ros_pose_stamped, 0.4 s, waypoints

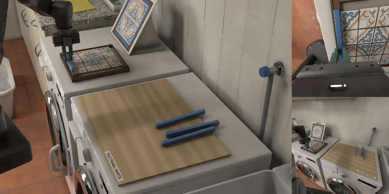R 536 306 60, 0 0 -100, 97 -26 0, 14. Base. Camera -176 -1273 928, 49 69 -54, 81 -59 -1
pose: {position: {x: 0.5357, y: 0.3060, z: 0.0601}, orientation: {x: -0.793, y: -0.609, z: 0.001, w: 0.001}}
gripper: {position: 0.0139}
base: {forward: 0.0000, left: 0.0000, turn_left: 0.000}

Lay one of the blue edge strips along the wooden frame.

pose: {position: {x: 0.5363, y: 0.3062, z: 0.0434}, orientation: {x: -0.793, y: -0.609, z: 0.000, w: 0.001}}
gripper: {position: 0.0000}
